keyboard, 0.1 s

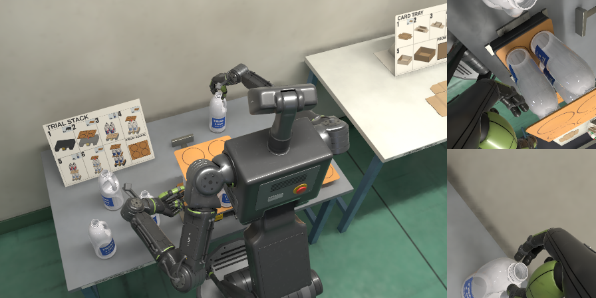R 35 1447 1443, 0 100 0, -68 0 74, 35, tips 15 22 124, 24 72 125, 6 73 125, -10 40 65, -21 39 59. L -95 1381 867, 83 -10 55, -8 -99 -7, 37, tips 15 -21 124, 24 -73 125, 7 -73 125, -10 -40 65, -22 -39 59. Base. Camera 1684, 3 79 61, 100 -4 0

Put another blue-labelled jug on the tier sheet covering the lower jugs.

R> x19 thumb 0 2 0 middle 0 -2 0 L> a6 s1 i2 e2 j2 z8 thumb 0 1 0 index 0 -2 0 middle 0 -2 0
